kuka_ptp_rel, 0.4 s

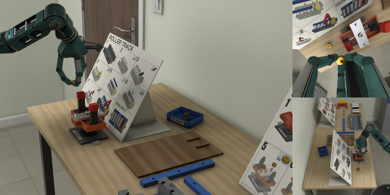R joints 65 9 110 38 -101 123, 291 -296 169, 0 0 -100, -100 -9 0, 19, tips 0 -17 152, 16 9 152, -16 9 152. Torso joints 840. Base. Camera -615 -1254 646, 75 54 -38, 59 -81 1

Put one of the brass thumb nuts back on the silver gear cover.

PTP_REL {A1 3.31, A2 13.38, A3 -21.68, A4 3.24, A5 -4.81, A6 -18.50}
GRIP(4.4)
